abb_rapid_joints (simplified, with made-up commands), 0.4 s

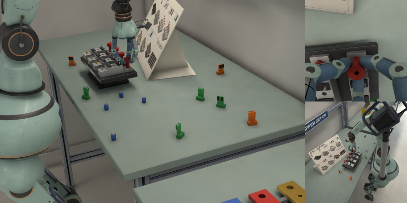R joints -1 7 128 0 38 127, 351 8 106, 0 0 -100, -59 -81 -1, 19, tips 0 -17 146, 17 6 146, -13 12 145. Torso joints 285. Base. Camera -180 -1578 724, 33 84 -43, 92 -39 -6
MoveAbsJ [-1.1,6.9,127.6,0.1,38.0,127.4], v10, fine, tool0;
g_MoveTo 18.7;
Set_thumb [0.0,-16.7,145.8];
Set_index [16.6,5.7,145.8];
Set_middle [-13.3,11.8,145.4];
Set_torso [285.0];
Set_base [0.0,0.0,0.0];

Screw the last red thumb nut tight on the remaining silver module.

MoveAbsJ [-1.1,6.7,127.7,-0.2,37.9,156.1], v10, fine, tool0;
g_MoveTo 3.0;
Set_thumb [1.0,5.4,133.8];
Set_index [-16.6,0.7,126.6];
Set_middle [7.2,-12.9,127.4];
Set_base [0.0,0.1,0.0];
